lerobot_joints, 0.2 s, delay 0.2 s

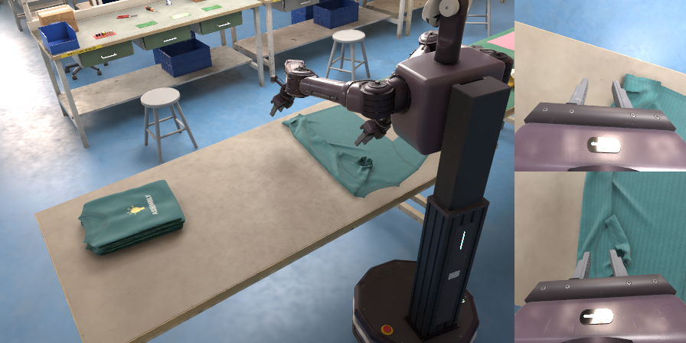R joints 90 0 -106 120 -69 -41 16, 322 117 135, 42 34 -84, 25 -93 -26, 35. L joints 88 32 -104 56 -55 -18 -42, 729 320 129, 48 22 -85, 42 -91 0, 44. Torso joints 759. Base. Camera -1043 973 1147, 78 -23 -58, -34 -94 -8
{"right_j1.pos": 90.3, "right_j2.pos": -0.4, "right_j3.pos": -105.9, "right_j4.pos": 120.4, "right_j5.pos": -69.4, "right_j6.pos": -40.6, "right_j7.pos": 15.9, "right_grip.pos": 32, "left_j1.pos": 87.6, "left_j2.pos": 32.0, "left_j3.pos": -103.8, "left_j4.pos": 55.8, "left_j5.pos": -55.3, "left_j6.pos": -17.8, "left_j7.pos": -42.4, "left_grip.pos": 40, "t1.pos": 759.2, "forward.pos": 0.0, "left.pos": 0.0, "turn_left.pos": 0.0}

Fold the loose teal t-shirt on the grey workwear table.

{"right_j1.pos": 90.3, "right_j2.pos": -0.5, "right_j3.pos": -105.9, "right_j4.pos": 120.3, "right_j5.pos": -69.5, "right_j6.pos": -40.6, "right_j7.pos": 16.0, "right_grip.pos": 32, "left_j1.pos": 87.6, "left_j2.pos": 32.1, "left_j3.pos": -103.8, "left_j4.pos": 55.9, "left_j5.pos": -55.2, "left_j6.pos": -17.7, "left_j7.pos": -42.4, "left_grip.pos": 40, "t1.pos": 759.2, "forward.pos": -4.3, "left.pos": 12.0, "turn_left.pos": -8.9}
